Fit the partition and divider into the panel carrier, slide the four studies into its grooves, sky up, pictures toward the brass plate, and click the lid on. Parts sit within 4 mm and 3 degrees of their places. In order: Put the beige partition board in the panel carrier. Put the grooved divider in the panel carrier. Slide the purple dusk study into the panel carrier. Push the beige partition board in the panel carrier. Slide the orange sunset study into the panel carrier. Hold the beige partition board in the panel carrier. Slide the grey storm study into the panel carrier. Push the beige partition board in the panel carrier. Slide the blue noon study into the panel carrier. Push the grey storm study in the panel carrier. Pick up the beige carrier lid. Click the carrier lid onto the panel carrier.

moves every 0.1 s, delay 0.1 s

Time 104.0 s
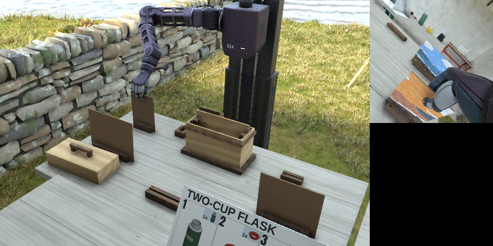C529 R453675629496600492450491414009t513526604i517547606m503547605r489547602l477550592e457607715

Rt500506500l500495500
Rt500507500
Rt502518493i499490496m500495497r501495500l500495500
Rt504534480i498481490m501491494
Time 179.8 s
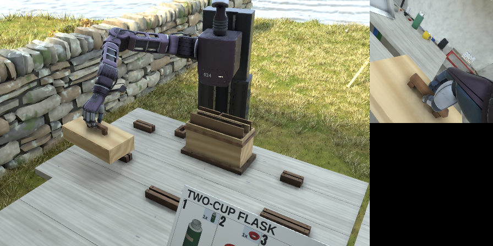C529 R419669556496600492458491410009t515527604i517550605m504548605r490546602l478545591e428617648

R539480502
R539481503500499500500t500541474
R538481502
R538481502500499499500
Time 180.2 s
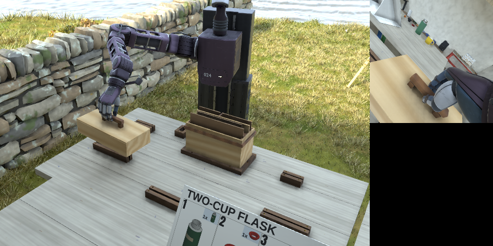C529 R434662556496600491459490409009t515527604i517550605m504548605r490546602l478545591e429612648

R539481502500498499500
R538481503e508484493
R539481503501499500500
R539481502t500540474m500488494r501493497l501499500
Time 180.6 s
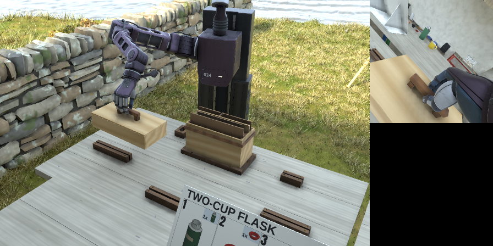C529 R449654557497600491460491409009t515527604i517550605m504548605r490546602l477545591e432607645

R539482502500499500500
R539482503
R539484504500499500500
R540486503
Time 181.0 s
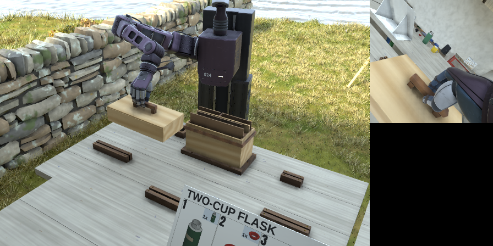C529 R465647557497600491461491408009t514527604i517550605m505548605r490546602l478545591e437601641

R541489503e518484485
R541492503e520484485
R542493504500499500500e524480486
R542493504t499540475l502498499e527477487
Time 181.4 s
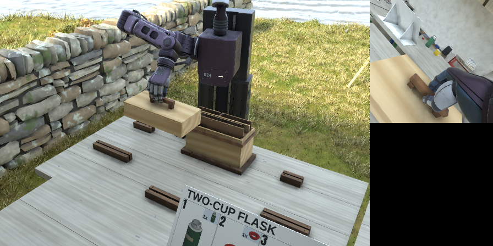C529 R482644558497600491461491408009t514527604i517550605m505548605r490546602l478545591e444594634

R542493504e528478487
R541495504e532478488
R540495503l501499500e532480490
R537494503500499500500e529485490
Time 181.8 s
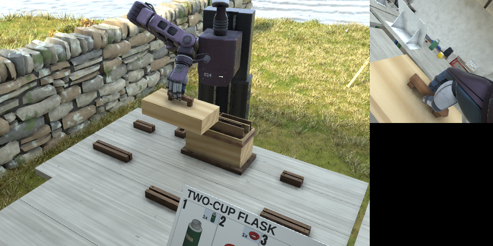C529 R498642559497600491462491408009t514527604i517550605m505548605r490546602l479545591e456585628

R534494503e525490491
R529496503e525489494
R526496502e526487497
R523496502e523489498
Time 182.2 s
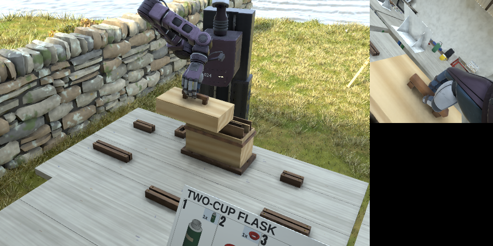C529 R511640560497600492463491408009t514527604i517550605m505548605r490546602l479545591e467580625

R520497502e517494497
R516497502
R512498502
R509498501
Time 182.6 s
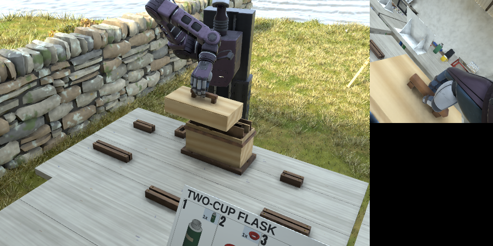C529 R519639561497600492463491408009t514527604i517550605m505548605r490546602l479545591e475576623

R506498501
hold
R502499501
hold
hold
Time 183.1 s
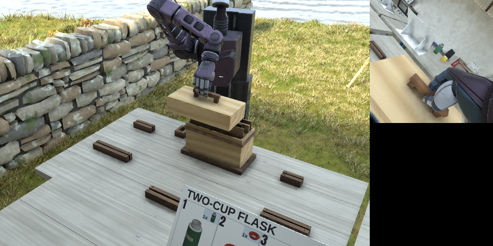C529 R521639561497600491463491408009t514527604i517550605m505548605r490546602l479545591e477576623

hold
Rt498540475m499488494r501492496l500498499
hold
R500500501
hold
Rm501489495
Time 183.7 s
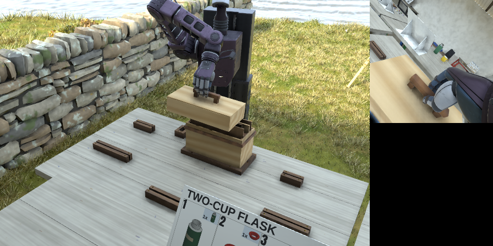C529 R521639561497600492463491408009t513527604i517550605m503548605r490546602l478545591e477576623

hold
hold
R502499501
R503500502
R505500504
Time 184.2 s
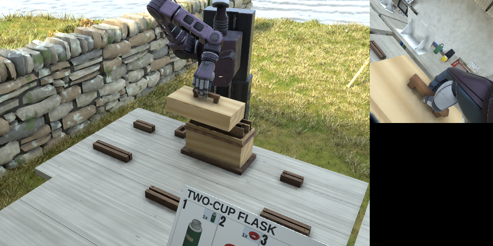C529 R520639561497600492463491408009t513527604i517550605m504548605r490546602l478545591e477576623

R507500506
R508501507
R510502508500500499500
R512502510
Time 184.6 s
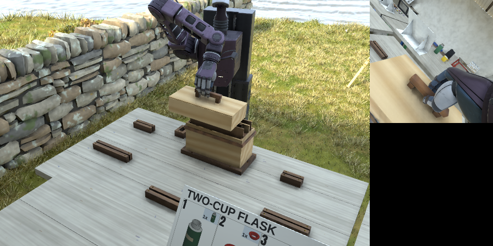C529 R523640563497600491463491408009t513527604i517550605m504548605r490546602l478545591e478576623

R513502512500500499500
R515503513500501499500
R516504514500501499500
R517504515
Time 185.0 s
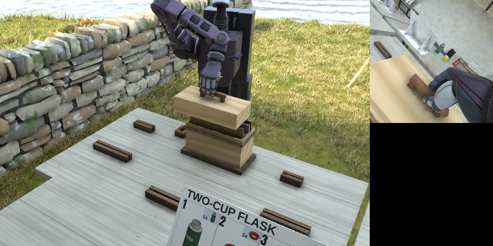C529 R528642567499600491462491408009t513527604i517550605m504548605r490546602l478545591e481575622

R516504514500500499500
R514506513500500498500e513496500
R512509510e513498499
R509513507l502497499e511502495
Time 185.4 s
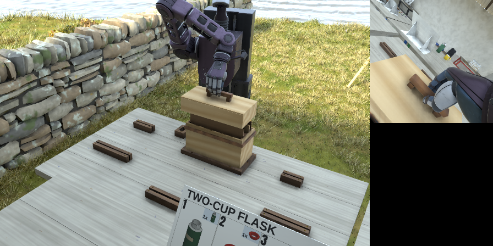C529 R534644573500600491461492408009t513527604i517550605m504548605r490546602l478545591e486573622

R506516504
R503518502
R501518501
R500515501
